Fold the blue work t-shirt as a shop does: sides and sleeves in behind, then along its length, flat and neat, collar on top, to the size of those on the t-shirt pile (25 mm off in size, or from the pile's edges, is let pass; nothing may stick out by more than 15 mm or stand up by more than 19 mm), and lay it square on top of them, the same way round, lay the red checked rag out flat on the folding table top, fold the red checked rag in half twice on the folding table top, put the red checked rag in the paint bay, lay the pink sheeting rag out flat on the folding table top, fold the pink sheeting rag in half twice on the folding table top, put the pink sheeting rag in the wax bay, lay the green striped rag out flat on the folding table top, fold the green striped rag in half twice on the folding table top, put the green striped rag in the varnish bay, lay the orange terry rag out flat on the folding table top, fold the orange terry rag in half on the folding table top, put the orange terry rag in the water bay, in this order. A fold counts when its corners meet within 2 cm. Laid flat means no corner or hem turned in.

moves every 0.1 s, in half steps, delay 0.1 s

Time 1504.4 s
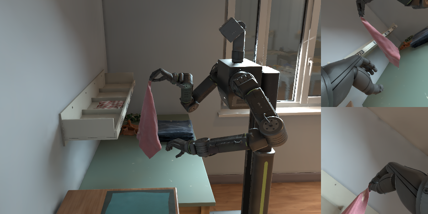C518 R486583629409538486463407494000t512534605i516540605m503540606r489538602l477540592e546638693 L512659563458582539560557444036t512485605i518436605m503436605r489436602l477435592e609611508

hold
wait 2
R505500503500498500500 L501498503501500498500t501504500i500496500m500496500r500496500l500496500
R507502503500494500500 L499498502504500497500
R507504503501488498500 L495500502505500494500l500496500e493506501
R509504504501484498500 L493500501507498490500e490508502
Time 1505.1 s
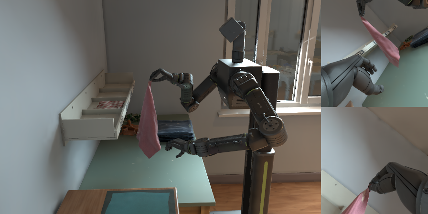C518 R487583629409538484463407493000t512534605i516540605m503540606r489538602l477540592e546639694 L512659563459582540560557444042t513488605i518433605m503433605r489433602l477431592e608612508

R514506504500478496500 L489500504510498487500t500501500
R515508505500474496500 L487500505511498485500
R517510506500472496500 L487500505513498486500
R517510506502472496500 L486498502512498484500
R517510506502472496500 L486500502512498484500
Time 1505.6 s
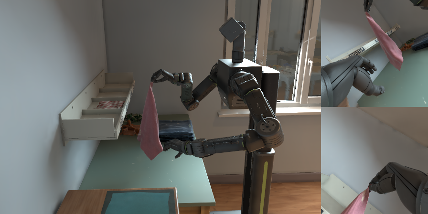C518 R489585629414541470462409487000t511534605i516540605m503540606r489538602l477540592e548638703 L510660563466582546566555449044t513489605i518433605m503432605r489432602l477430592e604613508

R518508504502470496500 L483500503512498484500e477508502
R515510505502470496500 L483500503514498484500
R515510505502470496500 L485500504514498484500
R517510506502470496500 L485500504514498484500
R518508504502470496500 L484502506512498484500
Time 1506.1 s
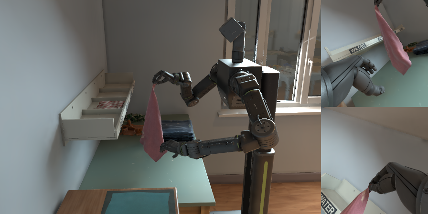C518 R492588629423543454463410477000t511534605i516539605m503540606r489538602l477540592e550634715 L506660564475581554573552455044t513489605i518433605m503432605r489432602l477430592e600614509

R518508504503472495500 L484502506512498484500
R515508505504472495500 L486502507512498484500
R515508505504472495500 L486502507512498484500
R516508503504470497500 L486502507512498484500
R516508503504470497500 L485502508514498484500
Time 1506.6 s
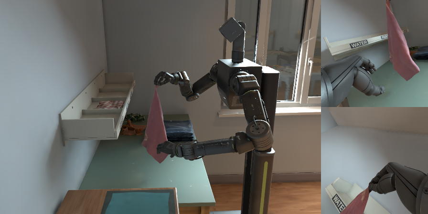C518 R496590629436547439467412467000t511534605i516539604m503540606r489538602l477540592e551627726 L503661565485578561580546461044t513489605i518433605m503432605r489432602l477430592e595616509

R516510503504470495500 L485500508514498484500
R515510500504470495500 L485502508514500484500
R515510500504470495500 L486502507512498484500
R516510499504470497500 L485502504512498484500
R515508500504472497500 L485502504512498484500
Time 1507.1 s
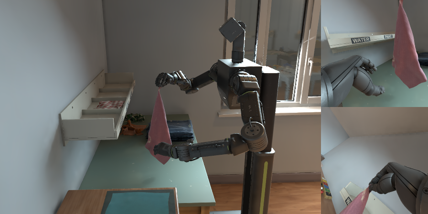C518 R499592628450551429472414458000t511534605i516539604m503540606r489538602l477540592e551616735 L500662566493573568585540466044t513489605i518433605m503432605r489432602l477430592e590618511

R515508500505472498500 L485502504512498484500
R515508500505472498500 L486504507511498485500
R515508500505470498500 L486502507513498486500
R513506500504470497500 L486502507513498486500
R513506500504470497500 L487502505514498484500
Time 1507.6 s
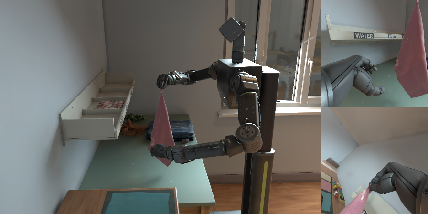C518 R502594628466553423480416450000t511534605i516539604m503540606r489538602l477540592e549600741 L496662568500567574589534470044t513489605i518433605m503432605r489432602l477430592e586621513

R513506500504472497500 L485502504512498484500
R513506500504472497500 L486504507512498484500
R513506500503472499500 L486502507512498484500e476504509
R515506500504470500500 L488502507512498484500e476504509
R513506500504470500500 L488502507511498485500e477506511
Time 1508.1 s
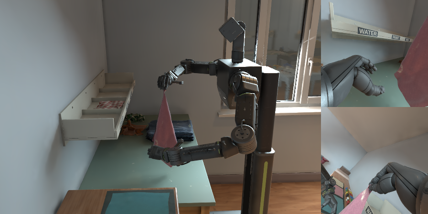C518 R505596627483555418490416446000t511534605i516539604m503540606r489538602l477540592e546582741 L493663569506559581593525474044t513489605i518433605m503432605r489432602l477430592e582623515

R513506500504470500500 L488504507511498485500e478508514
R513506500504470500500 L489504508513498486500
R513506500504470500500 L487504509514498484500
R513506500506472501500 L489504510512498484500
R514504498506472501500 L487504509512498484500
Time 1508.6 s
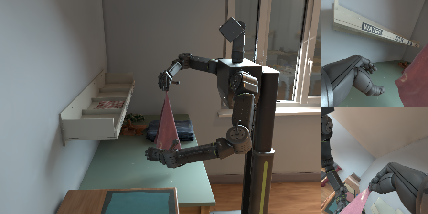C518 R508597627501557418502418443000t511534605i516539604m503540606r489538602l477540592e542574737 L491664570511550586596517477044t513489605i518433605m503432605r489432602l477430592e577625518

R515504496506472501500 L489502510512498484500
R513504495506470501500 L489504508511498485500
R512504497506470501500 L489502510513498486500
R512502497506472501500 L489504510513498486500
R512502499506472501500 L487502509511498485500
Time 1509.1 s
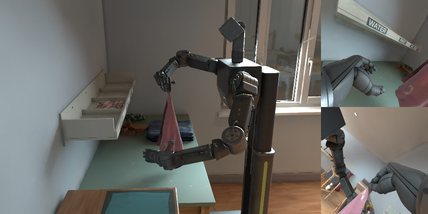C518 R511599626518561423515421441000t511534605i516539604m503540606r489538602l477540592e537569731 L487665572516540591598507480044t513489605i518433605m503432605r489432602l477430592e574627521

R512502499506474501500 L489502510511498485500
R512500499506478501500 L492502507509500486500
R509500500505482503500 L495502506507500490500
R509500500504488502500 L497500505505500494500
hold
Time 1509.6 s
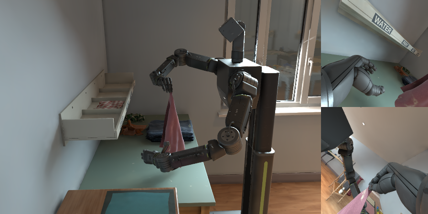C518 R512599626529564429525423441000t511534605i516539604m503540606r489538602l477540592e534567726 L485665574518532593598500480044t513489605i518433605m503432605r489432602l477430592e571628524

hold
R504498502500498500500
hold
hold
hold
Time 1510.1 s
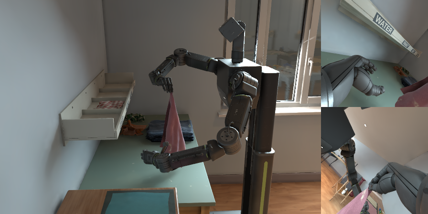C518 R513599626530564430526424441000t511534605i516539604m503540606r489538602l477540592e534567725 L485665574518531593598500481044t513489605i518433605m503432605r489432602l477430592e570628524

hold
hold
R503500499 L503498499
hold
hold
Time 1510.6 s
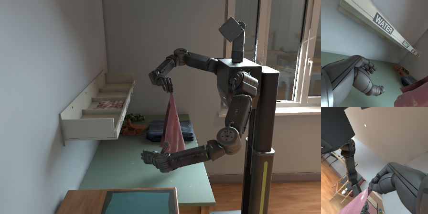C518 R513599626530564430526424441000t511534605i516539604m503540606r489538602l477540592e534567725 L485665574518531593598500481044t513489605i518433605m503432605r489432602l477430592e570628524

hold
hold
hold
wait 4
L503498508500502500500t500499500i500501500m500501500r500504500l500504500
L503498512500504500500t500494499i500503500m500502500
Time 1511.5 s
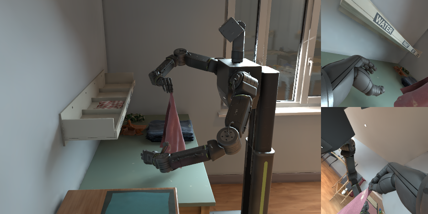C518 R513599626530564430526424441000t511534605i516539604m503540606r489538602l477540592e534567725 L485665574519531593598500481044t513489605i518433605m503432605r489433602l477431592e570628524

L502498523500508500500t500497500i500502500r500502500l500501500
L501498531500512500500t500496500i500502500r500501500l500501500
L500498542500516500500t500490498i500505499m500504499
L500498548500518500500t500498500i500501500m500501500
L500498553500520500500t500502500m500502500
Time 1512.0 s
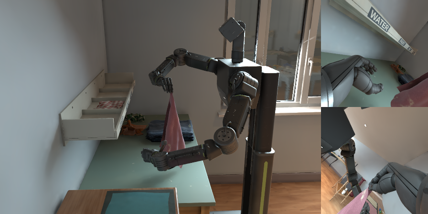C518 R513599626530564430526424441000t511534605i516539604m503540606r489538602l477540592e534567725 L485665581528531591596500471032t513481604i518437605m503436605r489436602l476434592e566629527

L500496553500522500500i500499501
L501498555500522500500
L500498553500522500500e456498533
L499496550500520500500e459496532
L499496544500518500500
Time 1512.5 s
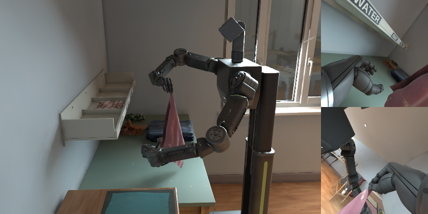C518 R513599626530564430526424441000t511534605i516539604m503540606r489538602l477540592e534567725 L485665591540531586591500458036t513485604i518437606m503437605r489436602l476434592e559629533

L499496535500512500500
L501498527499508502500
hold
hold
L504498502500502500500
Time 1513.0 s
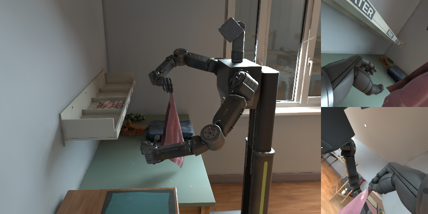C518 R513599626530564430526423441000t511534605i516539604m503540606r489538602l477540592e534567725 L485665596545531584588500452036t513485604i518437606m503437605r489436602l476434592e555629537

hold
hold
hold
L503500504
L505502509500504500500
L508506515500508500500
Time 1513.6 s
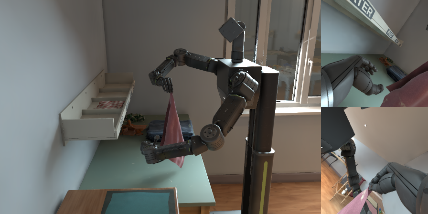C518 R513599626530564430526423441000t511534605i516539604m503540606r489538602l477540592e534567725 L485665596546531583588500452036t513485604i518437606m503437605r489436602l476434592e555629537

L510508522500510500500
L511510527500514500500
L511514534500516500500
L512514536500518500500
L514514537499518502500
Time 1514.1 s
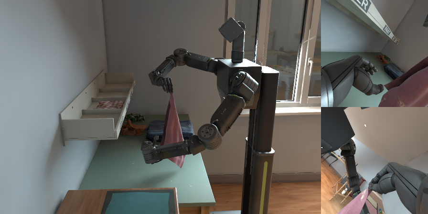C518 R513599626530564430526424441000t511534605i516539604m503540606r489538602l477540592e534567725 L487668602554530578582500443036t513485604i518437606m503437605r489436602l476434592e551630543

L514514537497518501500
L514512535498518499500
L514510535500516500500
L512510530500514500500
L511508523500512500500
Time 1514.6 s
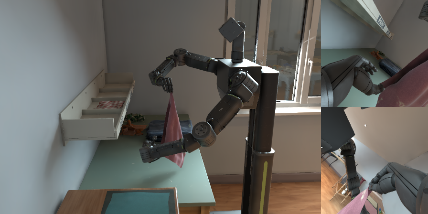C518 R513599626530564430526423441000t511534605i516539604m503540606r489538602l477540592e534567725 L489671608563531572575499434036t513485604i518437606m503437605r489436602l476434592e547631550

L508504517
hold
hold
hold
hold
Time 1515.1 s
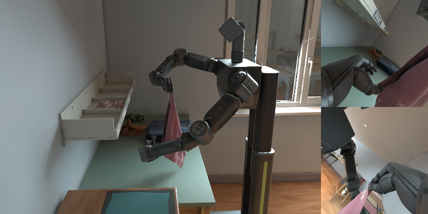C518 R513599626530564430526423441000t511534605i516539604m503540606r489538602l477540592e534567725 L490672611566531569572499431036t513485604i518437606m503437605r489436602l476434592e545630553

L505500503t500499500i500502500r500504500l500504500
L507500503t500494499i500504499m500502499
L512502508t500498500i500503500m500502500r500502500l500501500
L515502511t500497500i500503500m500501500r500502500l500501500
L517504515499502502500t500492499i500505499m500502500r500501500
L518504517t500500501i500501500m500500501
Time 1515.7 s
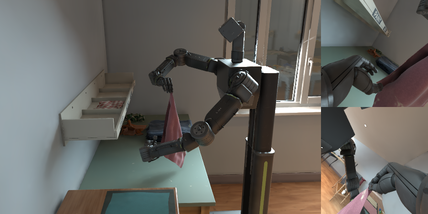C518 R513599626530564430526423441000t511534605i516539604m503540606r489538602l477540592e534567725 L492672613566531569572499431028t513480604i518441605m503438605r489440602l476437592e547631552

L520506518t500494499i500503499m500502500
L521506521t500503500i500497500
L522506519t500502500i500498500
L522506519
L520506518
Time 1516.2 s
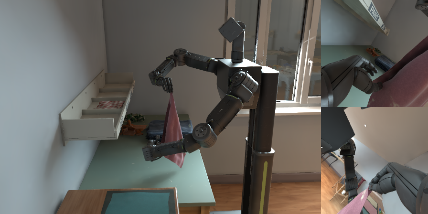C518 R513599626530564430526423441000t511534605i516539604m503540606r489538602l477540592e534567725 L496674617566531568572500430027t513480604i518441605m503440605r489440602l476438592e549634551

L517506515
L515504511e500500500
L512504508
hold
hold
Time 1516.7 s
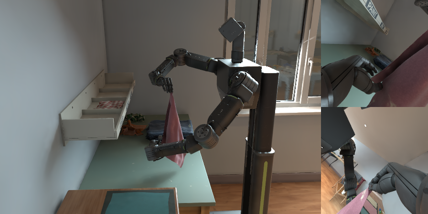C518 R513599626530564430526423441000t511534605i516539604m503540606r489538602l477540592e534567725 L498675619566531568572500430028t513481604i518441605m503440605r489440602l476438592e551634550

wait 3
L503496499t500496500i500504500m500505500r500505500l500505500
L503492499
Lt500496500i500504500r500505500l501505500
Lt500496500i500504500m500505500r500505500l501506500
Li500504500m500505500r500505500l500506500
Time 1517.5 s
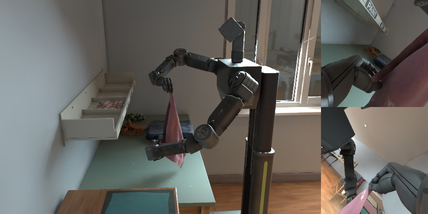C518 R513599626530564430526423441000t511534605i516539604m503540606r489538602l477540592e534567725 L498674619566531568572500430018t513476604i518445605m503446605r489446602l477444592e551634550

Lt500497500i500504500m500505500r500505500l500505500
Lt500496500i500504500m500505500r500505500l500506500
Li500504500m500505500r500505500l500506500
Lt500496500i500504500m500505500r500506500l500506500
Lt500496500i500504500m500505500r500506500l500506500
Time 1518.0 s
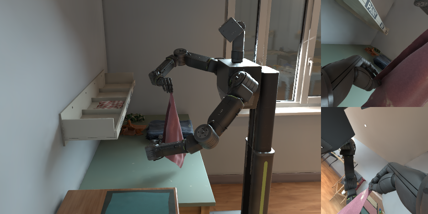C518 R513599626530564430526423441000t511534605i516539604m503540606r489538602l477540592e534567725 L498674619566531568572500430007t513472604i518451605m503453605r489453602l477452592e551634550

Lt500496500i500504500m500505500r500506500l500506500
Lt500496500i500505500m500505500r500506500l500506500
Lt500496500i500505500m500505500
Lt500495500i500505500m500504500
Lt500494500i500506499
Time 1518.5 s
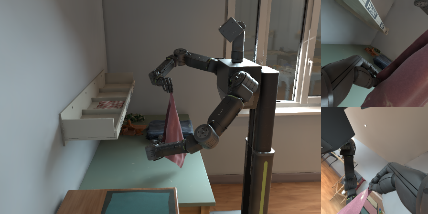C518 R513599626530564430526423441000t511534605i516539604m503540606r489538602l477540592e534567725 L498674619566531568572500430000t513469605i518456606m503459606r489461603l476460592e551634550

Lt500492499i500506498m500503499
Lt500491497i499505498m501505498
Lt501486495i499507497m501506497
Lt501481493i498510496m501507496
hold
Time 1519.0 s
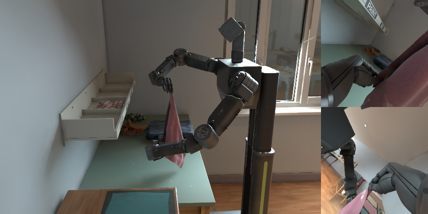C518 R513599626530564430526423441000t511534605i516539604m503540606r489538602l477540592e534567725 L498674619566531568572500430000t513467606i518458605m503460607r489462603l476461592e551634550

Lt501482493
hold
hold
hold
hold
